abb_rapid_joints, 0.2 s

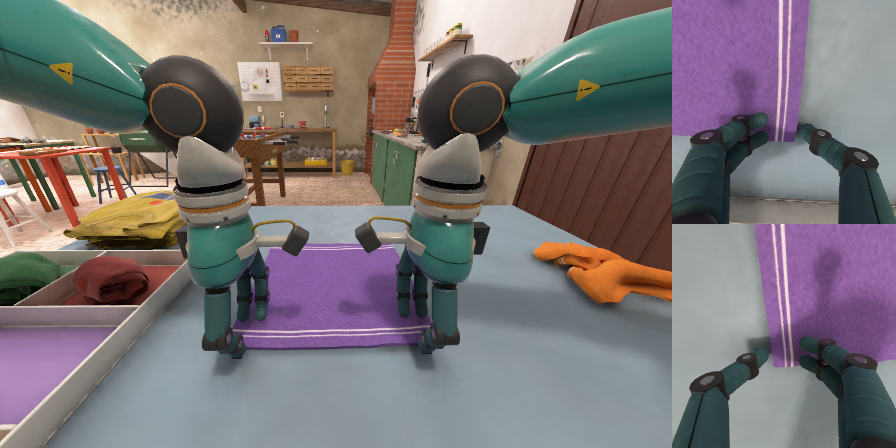R joints 79 46 -79 105 -103 79 -104, 419 -103 23, 2 1 -100, 100 1 2, 33, tips 0 -26 146, 12 25 146, -12 25 147. L joints 89 48 -93 107 -97 68 -102, 415 110 22, 2 0 -100, -100 0 -2, 34, tips 0 26 146, 12 -25 146, -12 -25 147. Torso joints 482. Base. Head 0 24. Camera 201 0 252, 91 0 -41, 0 -100 0
T_ROB_R: MoveAbsJ [78.8,46.4,-78.8,105.4,-102.7,78.7,-104.3], vmax, fine, tool0;
T_ROB_R: g_MoveTo 33.3;
T_ROB_R: Set_thumb [0.0,-25.7,145.6];
T_ROB_R: Set_index [11.5,24.8,146.4];
T_ROB_R: Set_middle [-11.5,24.7,146.6];
T_ROB_L: MoveAbsJ [89.0,48.4,-92.6,106.9,-97.3,68.1,-101.6], vmax, fine, tool0;
T_ROB_L: g_MoveTo 33.5;
T_ROB_L: Set_thumb [0.0,25.8,145.6];
T_ROB_L: Set_index [11.5,-25.1,146.4];
T_ROB_L: Set_middle [-11.5,-24.6,146.6];
Set_torso [482.2];
Set_base [0.0,0.0,0.0];
Set_head [-0.1,24.0];

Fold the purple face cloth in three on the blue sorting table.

T_ROB_R: MoveAbsJ [78.7,46.3,-78.9,105.2,-102.9,78.6,-104.3], vmax, fine, tool0;
T_ROB_R: g_MoveTo 33.6;
T_ROB_R: Set_thumb [0.0,-26.2,145.3];
T_ROB_R: Set_index [11.5,24.9,146.3];
T_ROB_R: Set_middle [-11.5,24.8,146.6];
T_ROB_L: MoveAbsJ [88.8,48.3,-92.7,106.8,-97.5,68.0,-101.6], vmax, fine, tool0;
T_ROB_L: g_MoveTo 33.6;
T_ROB_L: Set_thumb [0.0,26.3,145.6];
T_ROB_L: Set_index [11.5,-25.2,146.3];
T_ROB_L: Set_middle [-11.5,-24.7,146.5];
Set_base [0.0,-0.2,0.0];
